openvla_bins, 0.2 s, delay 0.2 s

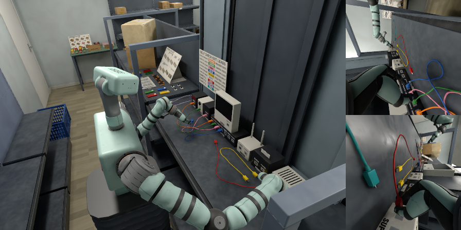R 457 323 1005, 63 48 61, -40 -48 78, 5, tips 13 26 104, 13 51 106, 5 38 53. L 96 45 1355, 61 36 71, -58 -41 71, 14, tips 13 -21 104, 13 -58 105, 5 -37 62. Base. Camera 882, -7 -84 -53

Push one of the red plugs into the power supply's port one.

131 128 128 128 128 128 0 128 128 128 128 128 128 128 128 128 128 128 128 128 128 128 46 128 128 128 128 128 128 128 128 128 128 128 128
